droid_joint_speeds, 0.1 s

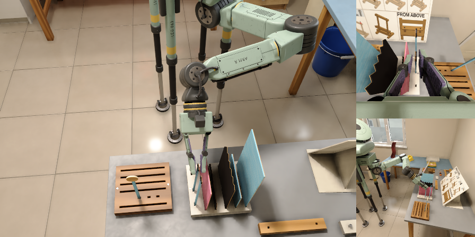R joints -26 105 85 114 125 74 -83, 780 -297 166, 75 -24 -62, -27 -96 5, 15. Torso joints 555. Base. Camera 1124 -472 924, -55 19 -81, 35 94 -1

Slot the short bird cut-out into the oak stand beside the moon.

[0.00, 0.00, 0.00, 0.00, 0.00, 0.00, 0.00, 0.88, 0.000, 0.000, 0.000, 0.00]
